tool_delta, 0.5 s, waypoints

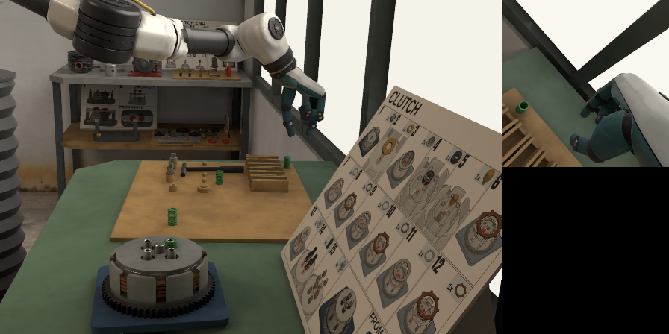R 116 261 1209, 0 100 -3, 93 1 38, 14, tips 15 26 125, 15 67 126, 7 43 74, -10 41 66, -21 39 59. Base. Camera 1175, 1 28 96, 100 -4 0

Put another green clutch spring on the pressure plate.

R538513519500501436499t500500500i500501500m500500500r500500500l501500499 B500500500
